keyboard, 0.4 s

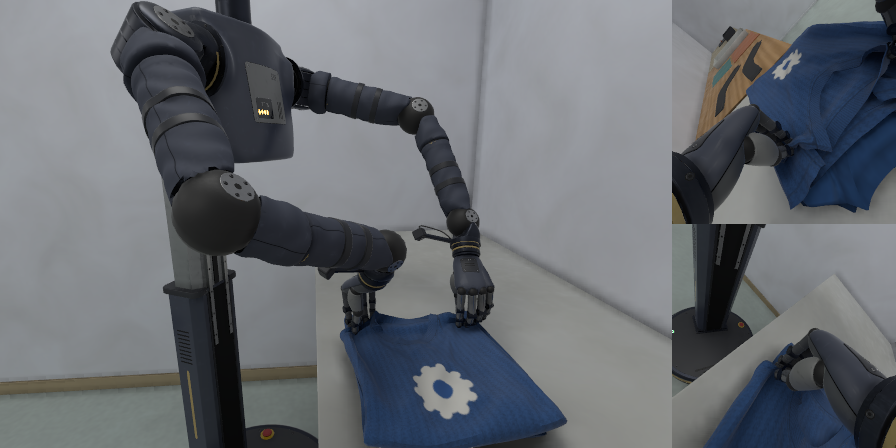R 33 381 672, 0 100 -1, -34 1 94, 0, tips 16 41 125, 21 53 126, 3 47 126, -13 47 122, -27 49 109. L 265 380 691, 0 100 -4, 12 4 99, 0, tips 15 -40 125, 22 -53 126, 4 -50 127, -12 -47 121, -28 -49 109. Base. Camera 447, 0 23 97, 100 2 0

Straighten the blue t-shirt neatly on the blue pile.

R> d1 r10 w8 L> d1 r11 w7
